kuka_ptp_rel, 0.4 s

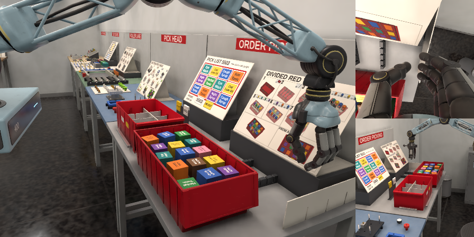R joints 11 62 0 55 -3 60 64, 942 -183 171, 3 -4 -100, 29 -96 5, 16, tips 0 -21 176, 30 19 178, 0 18 178, -30 18 178. Torso joints 628. Base. Camera 380 -726 508, 27 91 -31, 96 -28 2

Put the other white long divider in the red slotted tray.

PTP_REL {A1 1.29, A2 5.99, A3 -1.29, A4 -8.11, A5 1.23, A6 2.21, A7 3.03}
GRIP(16.1)
